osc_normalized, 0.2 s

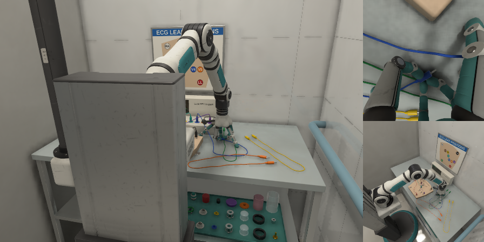R 652 -161 -2, 0 0 -100, 91 -42 0, 13, tips 0 -14 127, 109 -35 132, 8 12 128, -8 12 128, -109 -35 133. Base. Camera -580 -251 570, 91 23 -35, 23 -97 -3

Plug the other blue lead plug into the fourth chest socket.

[0.002, 0.001, 0.001, -0.006, 0.001, 0.002, 1.00, 0.000, 0.012, 0.000, -0.008, 0.001, 0.006, -0.006, -0.011, 0.002, 0.007, -0.010, -0.001, 0.000, 0.000, 0.000, 0.000, 0.000, 0.000]
